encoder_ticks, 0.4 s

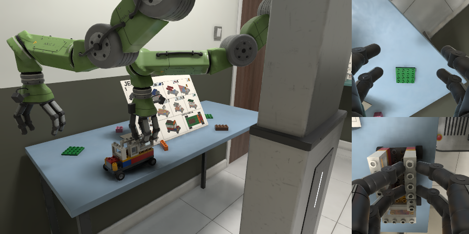R joints -55 -10 45 55 32 -109 -91, 321 125 103, 3 -2 -100, -100 -1 -3, 9, tips 19 -12 146, 18 13 146, -18 13 145, -18 -12 146. L joints 23 10 31 55 40 -117 -120, 520 380 150, 1 0 -100, 73 69 0, 80, tips 18 48 147, 18 -47 147, -18 -48 147, -18 48 147. Torso joints 840. Base. Camera -265 538 413, 69 -66 -31, -69 -72 0
1425,1929,2564,2669,2417,813,1015,9,19,-12,146,18,13,146,-18,13,145,-18,-12,146,2304,2158,2405,2671,2498,712,685,80,18,48,147,18,-47,147,-18,-48,147,-18,48,147,840,0,0,2048

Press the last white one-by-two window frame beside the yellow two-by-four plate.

1425,1933,2560,2666,2415,819,1012,0,19,3,138,18,-12,133,-18,-12,133,-18,11,135,2304,2159,2405,2671,2498,712,685,80,18,48,147,18,-48,147,-18,-48,147,-18,47,147,840,0,0,2048
